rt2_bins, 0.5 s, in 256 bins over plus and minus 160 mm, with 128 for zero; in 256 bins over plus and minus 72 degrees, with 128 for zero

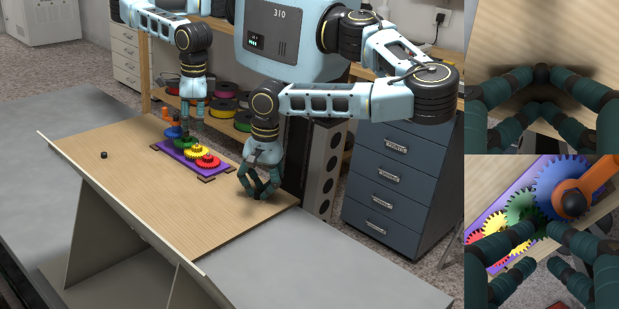R 346 -28 96, 0 0 -100, -65 -76 0, 9, tips 18 -13 131, 19 12 130, -19 13 131, -19 -13 130. L 349 217 27, 0 0 -100, 41 -91 0, 12, tips 19 14 131, 19 -14 131, -19 -7 131, -19 5 131. Base. Camera 1020 806 608, -61 -62 -49, -73 68 4

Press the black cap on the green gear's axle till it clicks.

0 129 130 123 128 128 128 255 128 129 128 128 127 128 128 127 128 128 129 128 128 128 128 128 128 128 255 128 128 128 128 128 128 128 128 128 128 128 128 128 128 128
